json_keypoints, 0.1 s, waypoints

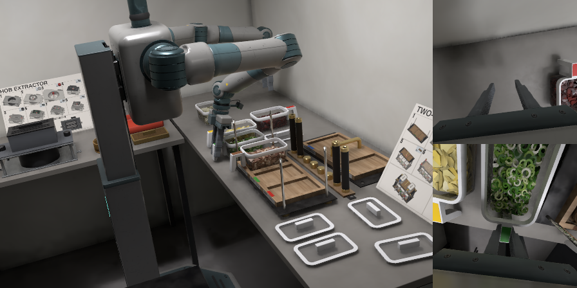R 277 126 36, -26 -1 -97, 6 -100 0, 22. L 708 560 117, 0 0 -100, 0 -100 0, 58. Base. Camera -186 -1570 820, 25 89 -39, 94 -32 -12
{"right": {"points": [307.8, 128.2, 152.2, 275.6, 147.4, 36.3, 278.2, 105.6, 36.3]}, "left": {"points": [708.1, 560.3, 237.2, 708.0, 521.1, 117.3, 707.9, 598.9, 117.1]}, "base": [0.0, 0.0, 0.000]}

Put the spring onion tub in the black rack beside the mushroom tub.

{"right": {"points": [308.2, 128.8, 158.1, 276.3, 136.5, 42.2, 277.3, 116.5, 42.4]}, "left": {"points": [707.9, 560.5, 237.6, 707.8, 521.2, 117.7, 707.7, 599.0, 117.5]}, "base": [-0.1, -0.4, 0.000]}
